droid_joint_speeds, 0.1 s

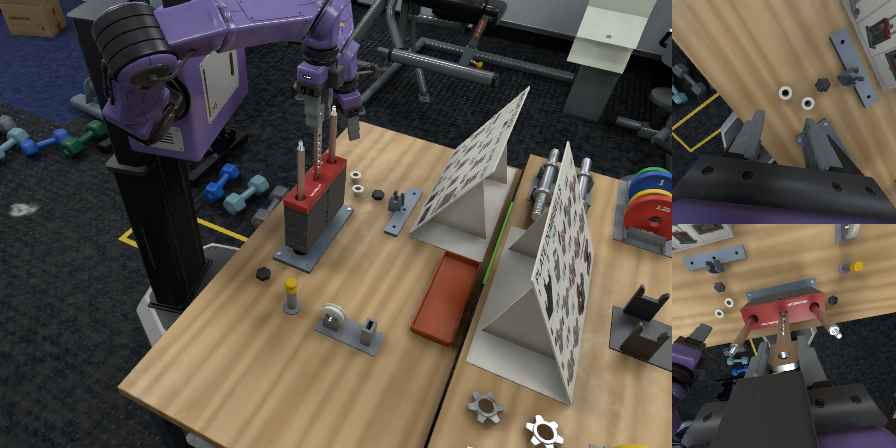R joints 155 36 53 114 -12 -98 102, 391 -127 1084, 0 0 -100, -25 -97 0, 36. L joints 135 26 49 121 -51 -72 -52, 423 101 917, 15 9 -98, 52 -86 0, 50. Torso joints 688. Base. Camera 589 -991 1631, -12 71 -69, 98 21 5

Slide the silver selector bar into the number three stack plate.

[-0.04, 0.01, -0.04, 0.07, -0.11, 0.12, -0.02, 1.00, 0.00, 0.00, 0.00, 0.00, 0.00, 0.00, 0.00, 0.47, 0.000, 0.000, 0.000, 0.00]
